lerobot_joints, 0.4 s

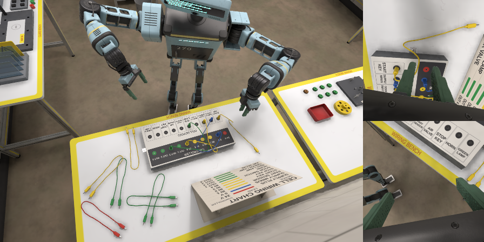R joints -10 117 43 114 126 -59 -37, 473 -271 213, 15 45 -88, 95 -31 0, 110. L joints 127 53 -86 101 -90 93 -26, 544 293 190, 16 -1 -99, 95 28 15, 28. Torso joints 380. Base. Camera 1090 -67 1056, -47 3 -88, -6 100 7
{"right_j1.pos": -9.6, "right_j2.pos": 116.7, "right_j3.pos": 42.5, "right_j4.pos": 113.9, "right_j5.pos": 125.9, "right_j6.pos": -59.2, "right_j7.pos": -37.1, "right_grip.pos": 100, "left_j1.pos": 126.6, "left_j2.pos": 53.4, "left_j3.pos": -85.5, "left_j4.pos": 101.3, "left_j5.pos": -89.8, "left_j6.pos": 93.0, "left_j7.pos": -26.1, "left_grip.pos": 25, "t1.pos": 379.6, "forward.pos": 0.0, "left.pos": 0.0, "turn_left.pos": 0.0}

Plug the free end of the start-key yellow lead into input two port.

{"right_j1.pos": -9.6, "right_j2.pos": 116.8, "right_j3.pos": 42.5, "right_j4.pos": 113.9, "right_j5.pos": 125.9, "right_j6.pos": -59.2, "right_j7.pos": -37.1, "right_grip.pos": 100, "left_j1.pos": 125.8, "left_j2.pos": 54.4, "left_j3.pos": -84.8, "left_j4.pos": 100.1, "left_j5.pos": -89.7, "left_j6.pos": 91.6, "left_j7.pos": -22.1, "left_grip.pos": 25, "t1.pos": 379.5, "forward.pos": 0.2, "left.pos": 0.1, "turn_left.pos": 0.0}
